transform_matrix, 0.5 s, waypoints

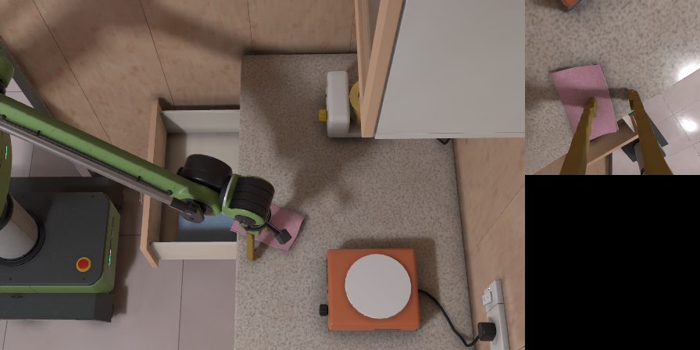R 832 -223 391, 0 0 -100, -41 -91 -1, 60. Camera 914 -723 1923, -4 40 -92, 100 1 -4
matrix: 0.911 -0.413 0.002 0.832 -0.413 -0.911 0.005 -0.223 0.000 -0.005 -1.000 0.391; gripper: 0.060

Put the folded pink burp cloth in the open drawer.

matrix: 0.531 -0.848 0.000 0.802 -0.848 -0.531 0.002 -0.167 -0.001 -0.001 -1.000 0.388
